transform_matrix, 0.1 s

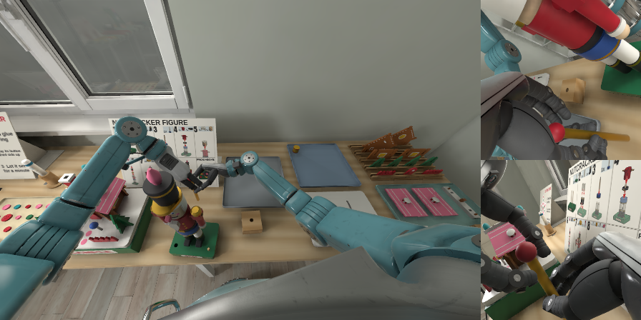R 456 50 127, -50 79 -37, 84 55 3, 6, tips 15 34 124, 24 56 126, 6 56 126. L 452 55 177, 20 -25 -95, 78 63 0, 36, tips 15 -22 124, 24 -72 125, 6 -72 125. Base. Head -16 48. Camera 111 -22 624, 64 -18 -74, -28 -96 0
right matrix: -0.226 0.838 -0.497 0.456 0.289 0.545 0.787 0.050 0.930 0.034 -0.366 0.127; gripper: 0.006; thumb: 0.015 0.034 0.124; index: 0.024 0.056 0.126; middle: 0.006 0.056 0.126
left matrix: -0.599 0.776 0.199 0.452 0.736 0.631 -0.246 0.055 -0.316 -0.001 -0.949 0.177; gripper: 0.036; thumb: 0.015 -0.022 0.124; index: 0.024 -0.072 0.125; middle: 0.006 -0.072 0.125
base: 0.000 0.000 0.000
head: -0.279 0.839

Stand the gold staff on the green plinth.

right matrix: -0.226 0.838 -0.497 0.456 0.289 0.545 0.787 0.050 0.930 0.034 -0.365 0.127; gripper: 0.000; thumb: 0.015 0.046 0.120; index: 0.022 0.050 0.124; middle: 0.006 0.049 0.123
left matrix: -0.599 0.776 0.199 0.452 0.736 0.631 -0.246 0.055 -0.316 -0.001 -0.949 0.178; gripper: 0.025; thumb: 0.015 -0.028 0.124; index: 0.024 -0.067 0.125; middle: 0.006 -0.067 0.125
